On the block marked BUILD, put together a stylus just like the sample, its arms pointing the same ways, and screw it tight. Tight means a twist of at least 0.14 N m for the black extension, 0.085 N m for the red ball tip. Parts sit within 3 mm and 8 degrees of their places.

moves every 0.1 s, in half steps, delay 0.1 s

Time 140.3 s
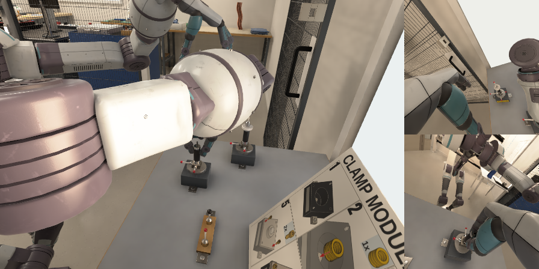C531 R502600385500600499408500540002t522546653i523581655m509554582e464535291 L505544430500600500403500476119t521514652i530370654m506370654e431560501

Rm500501498
Rm500501498
hold
Ri501492498
Rt500508498
Ri501491498
hold
hold
Rt501509498
Rt501509497
Ri502490497
hold
Rt501509497
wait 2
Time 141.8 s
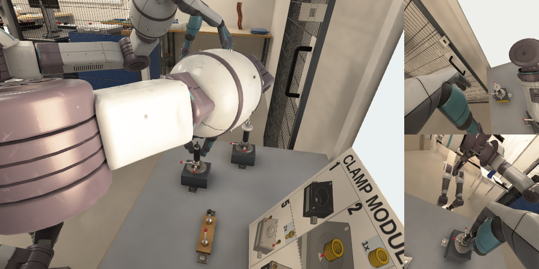C531 R502600385500600499408500540002t522546653i523581654m509555578e464535291 L505544430500600500403500476119t521514652i530370654m506370654e431560501

hold
R499500499500512500500
R499500499500534500500
R500498497500554500500
R501498499500562500500
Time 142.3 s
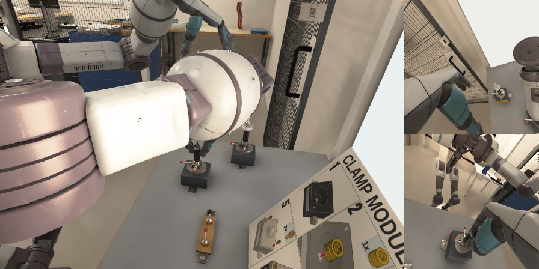C531 R502600385500600499415501553002t521546653i524580654m509555578e463534288 L505544430500600500403500476119t521514652i530370654m506370654e431560501

R500500500501562499500
R500500500503560500500
R499498499503560500500
R499498499503560500500t504510497
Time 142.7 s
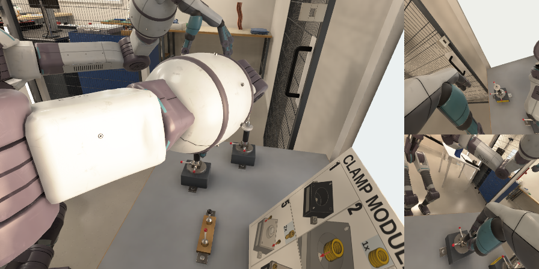C531 R502600385500600499440501580001t519546653i524579654m509555578e458533278 L505544430500600500403500476119t521514652i530370654m506370654e431560501

R497498500501558499500
R497498500501556499500t506510497
R499498501501554499500
R500498500501552499500i500494499
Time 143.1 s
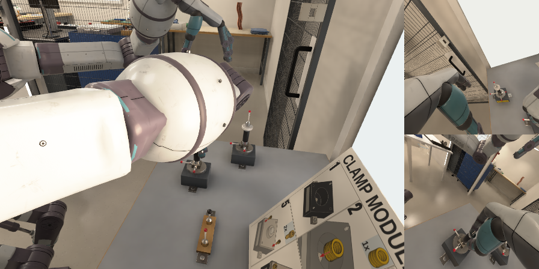C531 R502600385500600499481501598000t518546652i524577654m509555578e451529269 L505544430500600500403500476119t521514652i530370654m506370654e431560501

R497498500501552499500
R496496501501550499500t507510497i500496499
R497496500501544499500
R499496501501536499500t507509498
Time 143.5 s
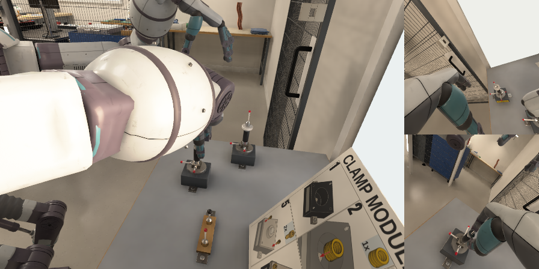C531 R503600385500600499512501599000t519547652i524575654m509555578e446523265 L505544430500600500403500476119t521514652i530370654m506370654e431560501

R499496501500534500500
R497496500500534500500t507509498i500498500
R497496500499534499500
R497498503500534497500t507509497
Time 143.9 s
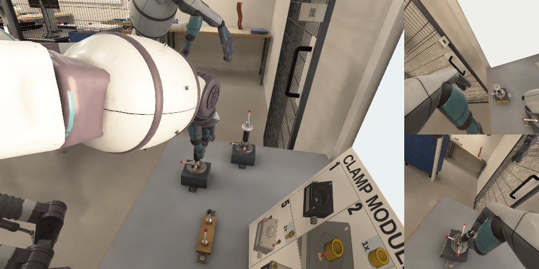C531 R503600384499600500539501592000t520549652i524574653m509555578e443516264 L505544430500600500403500476119t521514652i530370654m506370654e431560501

R499498501500534497500
R499496501500534500500t502507498i500497499
R499496501500536500500t502508498i501496499
R500496503499538499500
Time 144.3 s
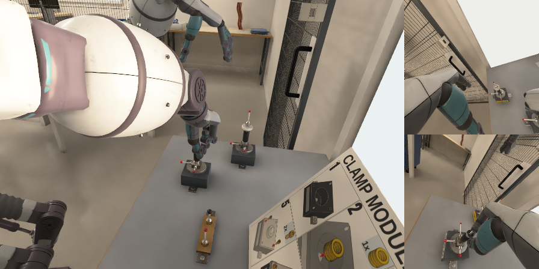C531 R504600383499600500559501580000t520550652i524572653m509555578e440507266 L505544430500600500403500476119t521514652i530370654m506370654e431560501

R499496501499538499500
R499498501499538499500
R499498501500538500500t504507498i500498500
R500498500499540499500
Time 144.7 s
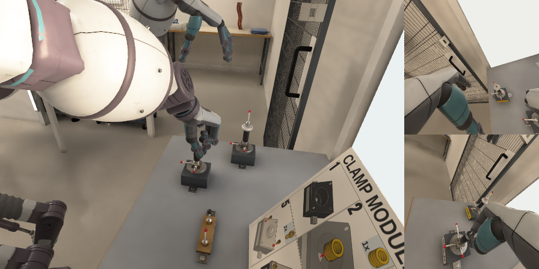C531 R503600383499600500578501562000t518551652i525570652m509555578e439499271 L505544430500600500403500476119t521514652i530370654m506370654e431560501

R500498500499548499500
R499498501499558499500t504507498i500498499
R499498501499564499500
R500500503500484500500
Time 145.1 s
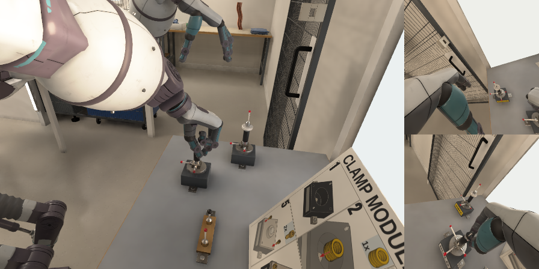C531 R503600382499600500593501537000t519552651i525569653m509555578e440496275 L505544430500600500403500476119t521514652i530370654m506370654e431560501

hold
Rt506505499
hold
hold
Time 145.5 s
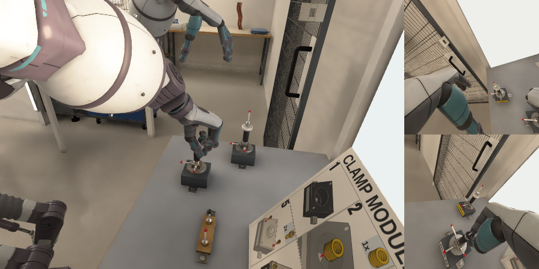C531 R503600382499600501590501543000t519554651i525569652m509555578e439496274 L505544430500600500403500476119t521514652i530370654m506370654e431560501

R500500503t503504499i500499500m500500501
Rt503494501i499505501m500499503
Rt503479502i498516502m500499509
Rt503475502i497520502
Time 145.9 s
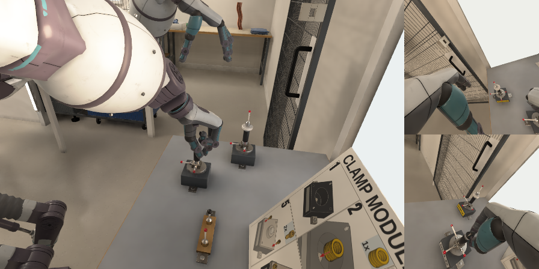C531 R504600382499600501590501543000t518553651i525571653m509555579e439496274 L505544430500600500403500476119t521514652i530370654m506370654e431560501

Rt503475501m500500510
Rt501485500
Rt500494500m500499504
Rt500499500i500501500m500500502
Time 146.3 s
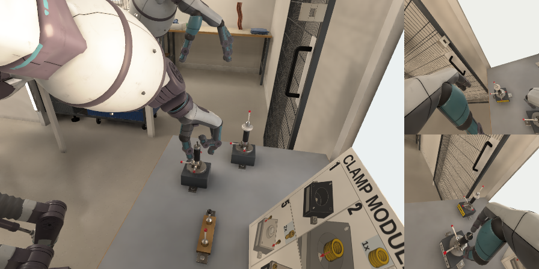C531 R503600383499600500590501543027t522525653i522590655m509554591e439496274 L505544430500600500403500476119t521514652i530370654m506370654e431560501

Rt500501500
hold
Rt500501500
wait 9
R500500500500494500500
R499500501500478500500
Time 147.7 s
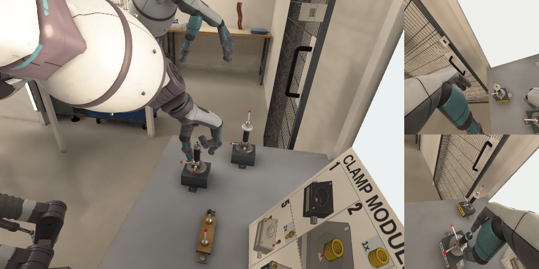C531 R504600383499600500590501543027t522525653i522591655m509554593e439496274 L505544430500600500403500476119t521514652i530370654m506370654e431560501

R496500501500464500500
R496500501500456500500
R499500501501454501500
R499500501501458501500
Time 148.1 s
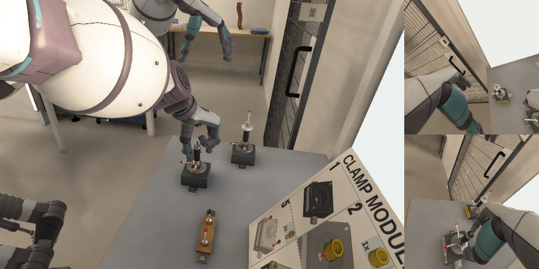C531 R503600383499600500577501564027t522525653i522591655m509554593e438497272 L505544430500600500403500476119t521514652i530370654m506370654e431560501

R500500500501464501500
R499500501501468501500
R500500500501470501500
R499500501500470500500
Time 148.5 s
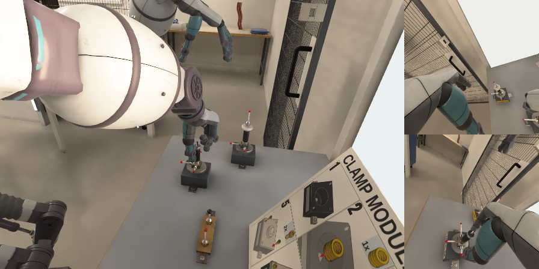C531 R502600383499600500558501581027t522525653i522591655m509554593e439502268 L505544430500600500403500476119t521514652i530370654m506370654e431560501

R500500500500470500500
R500500500500468500500
R499502499501464501500
R500500500501460501500
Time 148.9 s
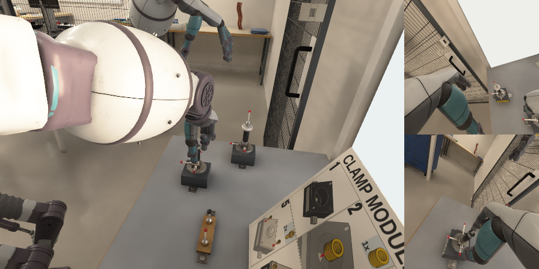C531 R502600383499600499539501592027t522525653i522591655m509554593e441511265 L505544430500600500403500476119t521514652i530370654m506370654e431560501

R499502501500458503500
R499500501500458500500
R499500501500468500500
R500500500
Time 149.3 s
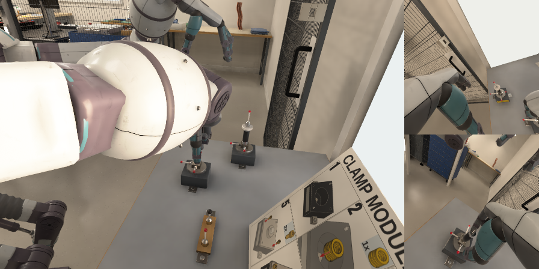C531 R502600383499600499515501599027t522525653i522591655m509554593e445520264 L505544430500600500403500476119t521514652i530370654m506370654e431560501

hold
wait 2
R500500503
hold
R500500500500498500500
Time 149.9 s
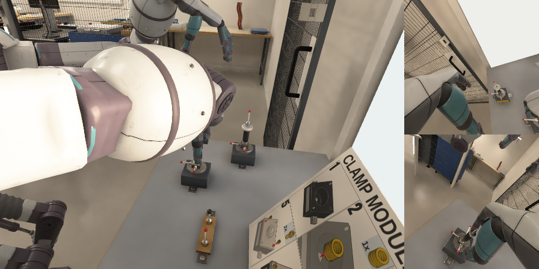C531 R502600384499600499508501600027t522525653i522591655m509554593e446522264 L505544430500600500403500476119t521514652i530370654m506370654e431560501

hold
R500500500
hold
Rt499501500i500497500
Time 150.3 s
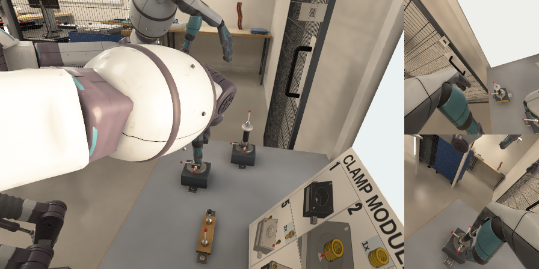C531 R502600384499600499507501600027t522525653i522591655m509554593e446522264 L505544430500600500403500476119t521514652i530370654m506370654e431560501

Rt500504500i501494500
Rt500504500i501494500
Rt500504500i501494500
Rt500503500i501494500
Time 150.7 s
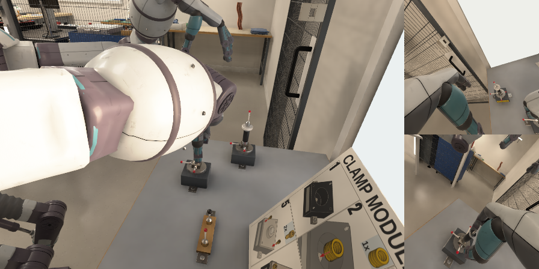C531 R502600384499600499507501600021t522528653i523586655m509554593e446522265 L505544430500600500403500476119t521514652i530370654m506370654e431560501

Rt499503500i500494500
Rt500504500i500494500
Rt500504500i500499500
Rt500504500
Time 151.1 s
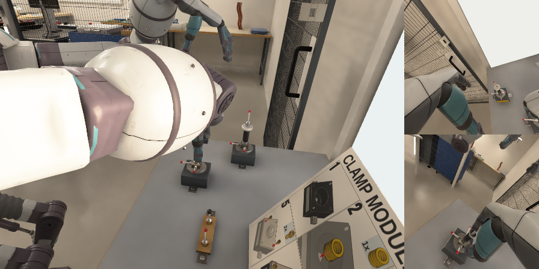C531 R502600384499600499507501600016t521531653i523581655m509554593e446522265 L505544430500600500403500476119t521514652i530370654m506370654e431560501

Rt500504500
Rt500504500
Rt500504500
Rt500504500
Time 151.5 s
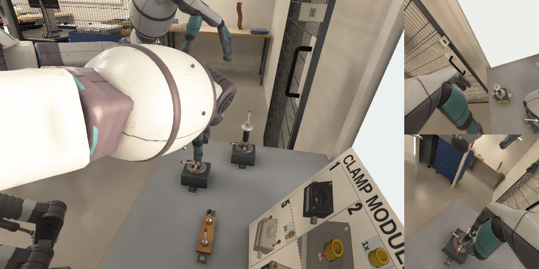C531 R502600384499600499507501600011t522537653i523581655m509554593e446522265 L505544430500600500403500476119t521514652i530370654m506370654e431560501

Rt500504500
Rt500504500
Rt500504500
Rt500504500
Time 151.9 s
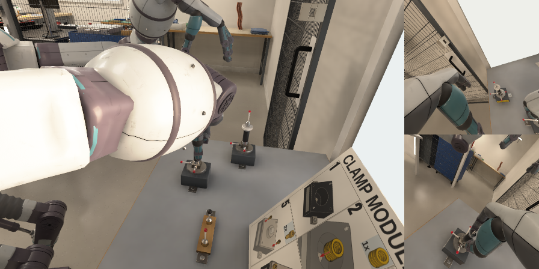C531 R502600384499600499507501600006t522542653i523581655m509554593e446522265 L505544430500600500403500476119t521514652i530370654m506370654e431560501

Rt500504500
Rt500504500
Rt500504500
Rt500501499i501495499
Rt500504498i501492498m500500497
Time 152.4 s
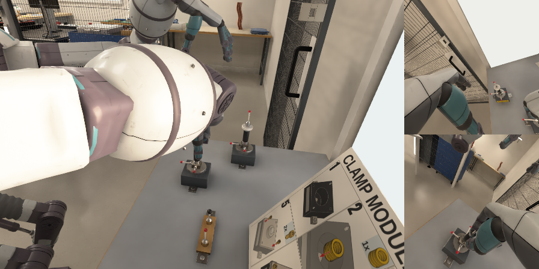C531 R502600384499600499507501600002t522546653i523581655m509554593e446522264 L505544430500600500403500476119t521514652i530370654m506370654e431560501

Rt500506498i501490498m500499496
Rt500506498
Ri501491498m500500496
Rm500500496
Rm500500496
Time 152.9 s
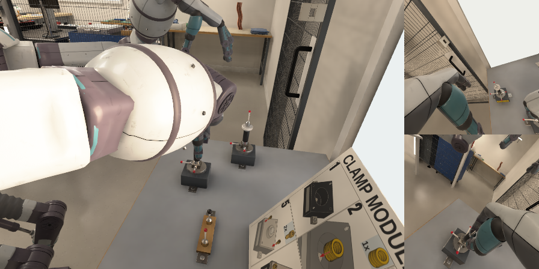C531 R502600384499600499507501600000t522546653i523580655m509553589e446522265 L505544430500600500403500476119t521514652i530370654m506370654e431560501

Rt501508498i502490497m500500496
Rt501509497i502489497m500500496
Rm500500496
Rm500500497
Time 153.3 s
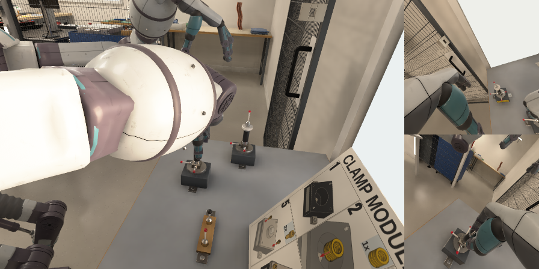C531 R502600384499600499507501600000t522546653i523579655m509554583e446522265 L505544430500600500403500476119t521514652i530370654m506370654e431560501

Rm500501497
hold
R500498500
hold
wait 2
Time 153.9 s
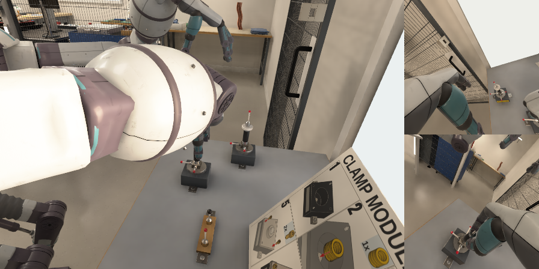C531 R502600384499600499507501600000t522546653i524579655m509555579e446522265 L505544430500600500403500476119t521514652i530370654m506370654e431560501

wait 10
R500500500500502500500
R500500500500510500500
R500498500500518500500
R500498500500524500500
R500500500500524500500
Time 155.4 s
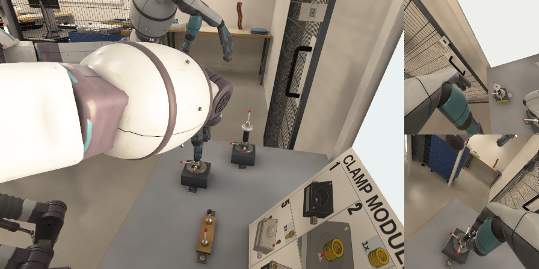C531 R502600384499600499515501599001t521546653i524579655m509555579e445520264 L505544430500600500403500476119t521514652i530370654m506370654e431560501

R500500500500524500500
R499498499500522500500t501508498i501492498m500501499
R500498500500524500500t501504499i500496499m500501500
R500498500500524500500t501503499i500497499m500500502
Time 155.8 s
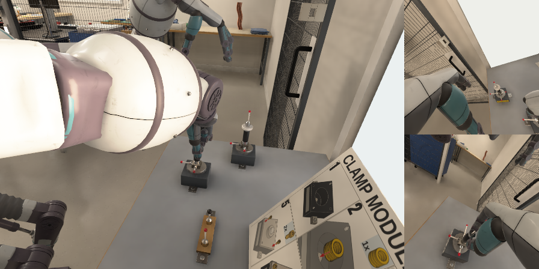C531 R502600384498600500531501595000t521546653i524578655m509555579e443515264 L505544430500600500403500476119t521514652i530370654m506370654e431560501

R499500501500524500500m500500503
R499500501499522499500t502504499
R499498501499522499500t502505499
R500498500499524499500t503507498i500497499
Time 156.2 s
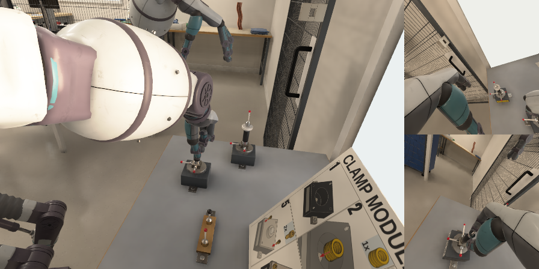C531 R502600384498600500545501589001t520545653i524577654m509555581e441509266 L505544430500600500403500476119t521514652i530370654m506370654e431560501

R499500501500524500500t503508498i501496499m500500499
R499500501500522500500t503509498i501495499m500500498
R500498500500522500500i501494499
R500498500499524499500t504510497
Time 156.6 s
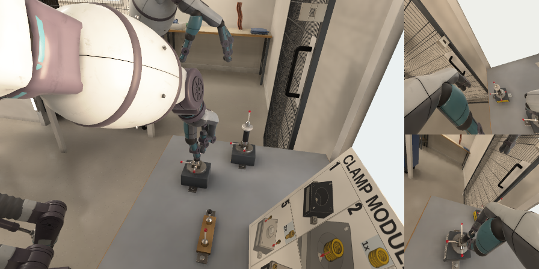C531 R502600383498600500560501580000t520546653i524576654m509555580e439502269 L505544430500600500403500476119t521514652i530370654m506370654e431560501

R499498501499524499500
R499500501499524499500t504511497i500494499
R499498501500522500500
R499498501500524500500i501494498m500501499
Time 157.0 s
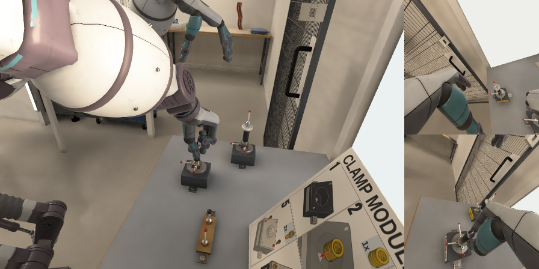C531 R502600383499600500571501570000t520546653i524575654m509555579e438495273 L505544430500600500403500476119t521514652i530370654m506370654e431560501

R500500500500524500500
R499498501499524499500t505510497
R499498501499522499500
R499498501499520499500
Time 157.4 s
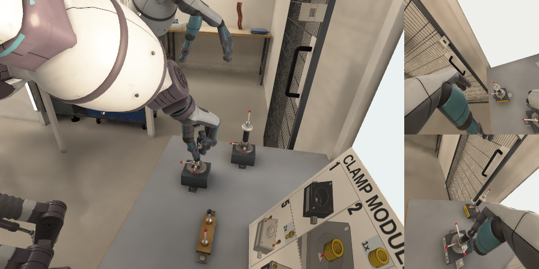C531 R502600383498600500582501558000t520547653i524574654m509556578e437492275 L505544430500600500403500476119t521514652i530370654m506370654e431560501

R500498503500514500500i500496499
hold
hold
Ri500497499
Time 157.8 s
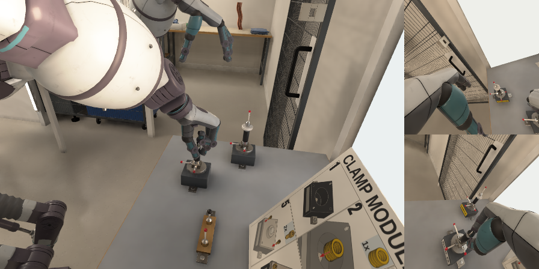C531 R502600382499600500587501549000t521548652i524573654m509556578e437491276 L505544430500600500403500476119t521514652i530370654m506370654e431560501

Rt502504499i500499500
Rt500499500i500501500
hold
Ri500501500
Rt501500500i500501500
Rt502499500i500502500
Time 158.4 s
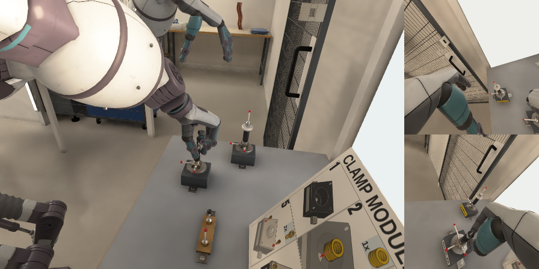C531 R502600383499600500587501549000t519545653i524575654m509556578e437491276 L505544430500600500403500476119t521514652i530370654m506370654e431560501

Rt502494500i499506500m500500502
Rt503486500i499511501m500499506
Rt503480500i498513501m500498509
Rt501484500i498513501m500498509
Rt500492500m499500507
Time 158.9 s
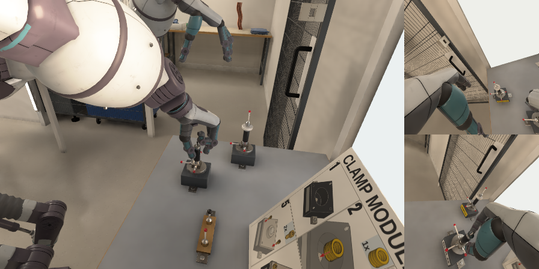C531 R502600383499600500587501550017t522532653i523585655m509555584e437491276 L505544430500600500403500476119t521514652i530370654m506370654e431560501

Ri499503500m499500505
hold
Ri500498499m500500502
Ri500498500
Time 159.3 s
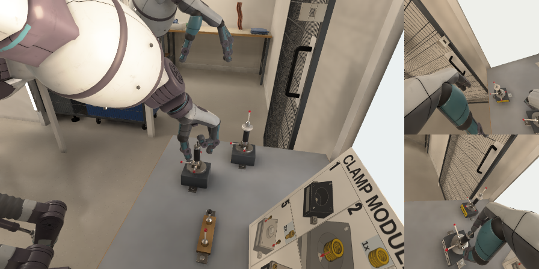C531 R502600383499600500587501550028t522524653i522592654m508554592e437491276 L505544430500600500403500476119t521514652i530370654m506370654e431560501

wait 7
Ri500501500
Rt499496501i501507501m500501506
Rt499484502i502518502m499505527
Rt500472501i506526501m498532552
Rt500469498i510528498m500561553
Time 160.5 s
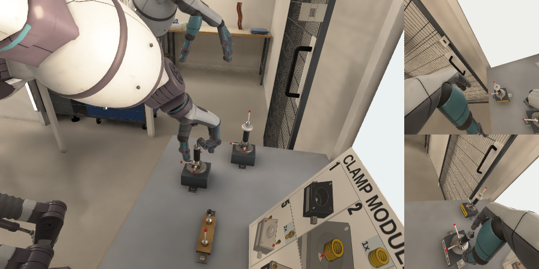C531 R502600383499600500587501550045t521514655i523605657m508556611e437491276 L505544430500600500403500476119t521514652i530370654m506370654e431560501

Rt501478497i507517498m502569532
Rt500488497i506511497m503539508
Rm501520500
Rm500507499
